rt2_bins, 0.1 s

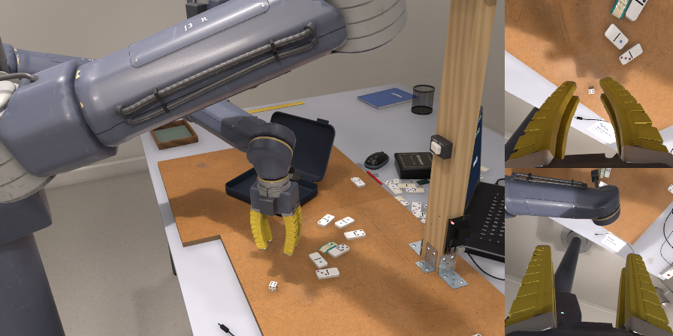R 429 -124 1226, 0 0 -100, 6 -100 0, 110. L 518 -154 840, 1 -1 -100, 49 -87 2, 39. Camera -47 -860 1503, 52 72 -46, 79 -61 -6

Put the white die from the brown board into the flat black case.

0 128 128 128 128 128 128 0 123 125 120 129 128 127 168
